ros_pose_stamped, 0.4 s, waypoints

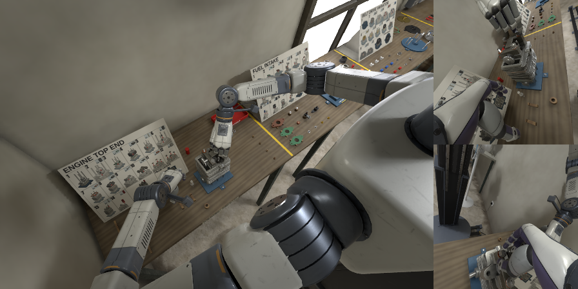R 420 71 230, 0 -1 -100, -71 71 -1, 13, tips 16 27 124, 15 67 126, 6 43 74, -10 40 66, -21 39 60. L 417 296 170, 0 1 -100, -67 74 0, 81, tips 15 2 124, 24 -95 125, 6 -95 125, -10 -40 66, -21 -39 59. Base. Camera 88 344 950, 44 -31 -84, -58 -82 0
right_pose: {position: {x: 0.4199, y: 0.0713, z: 0.2303}, orientation: {x: 0.384, y: -0.923, z: 0.004, w: 0.002}}
right_gripper: {position: 0.0128}
right_thumb: {thumb_x: 0.0155, thumb_y: 0.0272, thumb_z: 0.1241}
right_index: {index_x: 0.0153, index_y: 0.0667, index_z: 0.1256}
right_middle: {middle_x: 0.0061, middle_y: 0.0434, middle_z: 0.0741}
right_ring: {ring_x: -0.0097, ring_y: 0.0400, ring_z: 0.0656}
right_little: {little_x: -0.0211, little_y: 0.0391, little_z: 0.0595}
left_pose: {position: {x: 0.4174, y: 0.2964, z: 0.1695}, orientation: {x: -0.359, y: 0.933, z: 0.003, w: 0.001}}
left_gripper: {position: 0.0815}
left_thumb: {thumb_x: 0.0150, thumb_y: 0.0016, thumb_z: 0.1244}
left_index: {index_x: 0.0235, index_y: -0.0948, index_z: 0.1254}
left_middle: {middle_x: 0.0061, middle_y: -0.0949, middle_z: 0.1253}
left_ring: {ring_x: -0.0103, ring_y: -0.0403, ring_z: 0.0659}
left_little: {little_x: -0.0215, little_y: -0.0392, little_z: 0.0593}
base: {forward: 0.0000, left: 0.0000, turn_left: 0.000}

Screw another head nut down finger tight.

right_pose: {position: {x: 0.4182, y: 0.0718, z: 0.2305}, orientation: {x: 0.729, y: -0.685, z: 0.004, w: 0.005}}
right_gripper: {position: 0.0132}
right_thumb: {thumb_x: 0.0154, thumb_y: 0.0271, thumb_z: 0.1241}
right_index: {index_x: 0.0153, index_y: 0.0666, index_z: 0.1251}
right_middle: {middle_x: 0.0058, middle_y: 0.0436, middle_z: 0.0739}
right_ring: {ring_x: -0.0097, ring_y: 0.0398, ring_z: 0.0661}
right_little: {little_x: -0.0207, little_y: 0.0390, little_z: 0.0595}
left_pose: {position: {x: 0.4172, y: 0.2967, z: 0.1694}, orientation: {x: -0.353, y: 0.935, z: -0.002, w: 0.001}}
left_thumb: {thumb_x: 0.0151, thumb_y: 0.0019, thumb_z: 0.1247}
left_middle: {middle_x: 0.0061, middle_y: -0.0947, middle_z: 0.1253}
left_ring: {ring_x: -0.0104, ring_y: -0.0403, ring_z: 0.0654}
left_little: {little_x: -0.0214, little_y: -0.0391, little_z: 0.0586}
base: {forward: 0.0000, left: 0.0002, turn_left: 0.000}
